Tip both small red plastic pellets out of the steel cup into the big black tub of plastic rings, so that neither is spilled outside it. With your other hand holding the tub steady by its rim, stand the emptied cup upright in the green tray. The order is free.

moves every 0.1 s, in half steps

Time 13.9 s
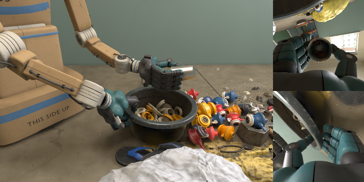C528 R492617424543567560422561488030t500470679i543526683m514526683r486526683l457526683e390542407 L547580443595503468531471590059t500549680i543465684m514465684r486465684l457465684e429557523

L487484494478494482500
L486484492481498489500
L487488494484500491500
L492490497489500495500
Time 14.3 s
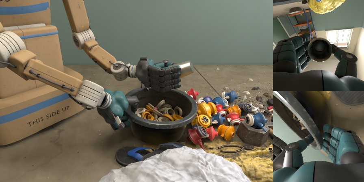C528 R492617424543567560422561488030t500470679i543526683m514526683r486526683l457526683e390542407 L544577441595489471527482595059t500549680i543465684m514465684r486465684l457465684e427558518

L496492499494500498500
hold
hold
L502498511494496501500
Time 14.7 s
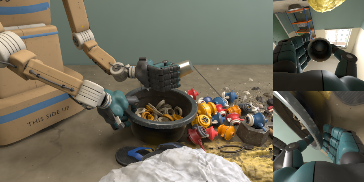C528 R492617424543567560422561488030t500470679i543526683m514526683r486526683l457526683e390542406 L544577441595488471527484595059t500549680i543465684m514465684r486465684l457465684e426558518

L504500525488492504500
L507502539481488506500
L507504549476486510500
L506504551472484512500
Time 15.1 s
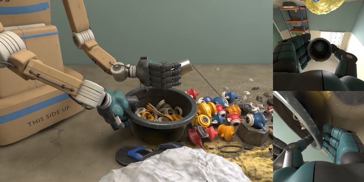C528 R492617424543567560422561488030t500470679i543526683m514526683r486526683l457526683e390542406 L546579449598490481519499598059t500549680i543465684m514465684r486465684l457465684e426558520

L505504549470482511500
L502504550470480511500
L502506550470480511500
L500506549472480509500
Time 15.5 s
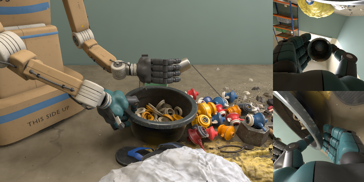C528 R492617424543567560422561488030t500470679i543526683m514526683r486526683l457526683e390542406 L547580459600495495506520598059t500549680i543465684m514465684r486465684l457465684e426557521

L501506547472480509500
L501506547470482511500
L501506547470482508500
L498506548470482508500
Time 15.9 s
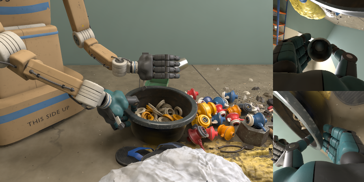C528 R492617424543567560422561488030t500470679i543526683m514526683r486526683l457526683e390542406 L547583472599505511488545589059t500549680i543465684m514465684r486465684l457465684e426557524

L500508546470482511500
L500508546470482511500
L498508548472482509500
L498510548470482508500
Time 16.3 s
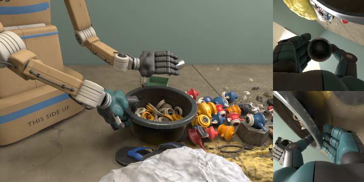C528 R492617424543567560422561488030t500470679i543526683m514526683r486526683l457526683e390542406 L547586481597516520474560576059t500549680i543465684m514465684r486465684l457465684e428555528

L500510546470482508500
L498510545470482511500
L498512545470482511500
L498512545469484510500
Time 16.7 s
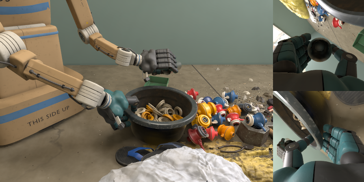C528 R492617424543567560422561488030t500470679i543526683m514526683r486526683l457526683e390542406 L547590492592529528460573555059t500549680i543465684m514465684r486465684l457465684e431553535

L498512545469484510500m500509498r500509498
L499510543470482508500
Rt500513496l500492498 L497510542470482508500
L497510542470484511500
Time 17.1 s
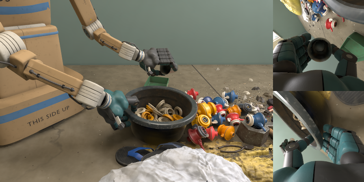C528 R492617424543567560422561488030t500470679i543526683m514526683r486526683l457526683e390542406 L547594503584544531448581526059t500549680i543465684m514465684r486465684l457465684e436548544

L496510544470484511500
L497508542472484509500
L496508544472482509500
L496508544469482510500
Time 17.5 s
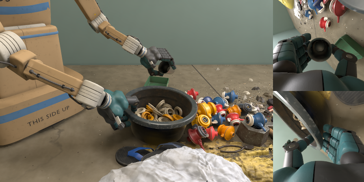C528 R492617424543567560422561488030t500470679i543526683m514526683r486526683l457526683e390542406 L546598513576557530440580500059t500549680i543465684m514465684r486465684l457465684e443539555

L496508544470482508500
L498508545472480509500
L498508545473480511500
L496508544473480511500
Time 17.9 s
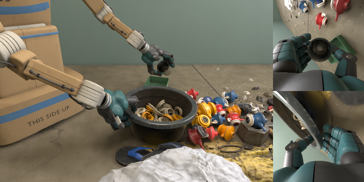C528 R492617424543567560422561488030t500470679i543526683m514526683r486526683l457526683e390542406 L545601523567569526436572473059t500549680i543465684m514465684r486465684l457465684e449527565

L495508543472480509500
L495510543472480509500
L495510543473478511500
L494510540473478511500
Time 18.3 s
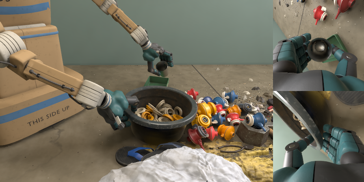C528 R492617424543567560422561488030t500470679i543526683m514526683r486526683l457526683e390542406 L544605532558579520438559448059t500549680i543465684m514465684r486465684l457465684e454514573

L494512540473480511500
L493514539473480511500
L491514538472478512500
L490512535472478512500
